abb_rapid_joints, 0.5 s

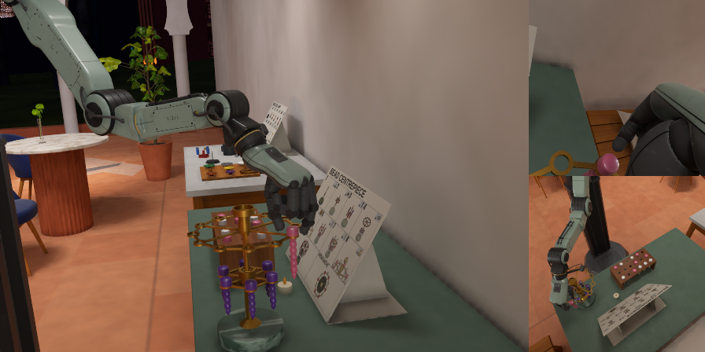R joints 44 34 65 -2 -61 2, 615 -495 266, 2 -2 -100, 70 -72 3, 19, tips 19 29 148, 20 83 150, 8 50 87, -13 48 79. Torso joints 819. Camera 400 -1418 594, 17 96 -23, 98 -19 -5
MoveAbsJ [43.9,33.7,65.3,-1.5,-60.5,2.2], vmax, fine, tool0;
g_MoveTo 18.9;
Set_thumb [19.2,29.0,148.2];
Set_index [20.1,83.4,149.6];
Set_middle [8.3,50.5,87.1];
Set_ring [-13.4,48.3,79.1];
Set_torso [819.2];

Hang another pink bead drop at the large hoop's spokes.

MoveAbsJ [43.6,33.0,71.5,-1.7,-66.1,2.4], vmax, fine, tool0;
g_MoveTo 20.8;
Set_thumb [19.3,28.4,148.3];
Set_index [19.1,84.4,149.6];
Set_middle [8.3,52.1,89.2];
Set_ring [-13.4,48.3,79.8];
